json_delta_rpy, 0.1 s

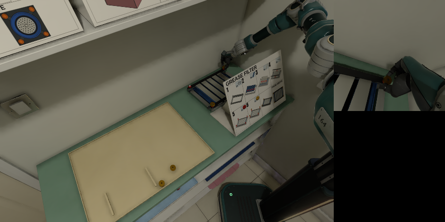R 185 -753 908, 0 -1 -100, 35 -94 1, 11, tips 16 28 124, 15 64 125, 7 44 69, -10 41 62, -22 41 56. Base. Camera 479 275 1649, 8 -65 -76, -100 -5 -7

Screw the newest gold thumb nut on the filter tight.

{"arm": {"grip": 0.18, "thumb": {"thumb_x": -1.6, "thumb_y": -0.4, "thumb_z": 0.7}, "index": {"index_x": 1.6, "index_y": 0.7, "index_z": 0.0}}}
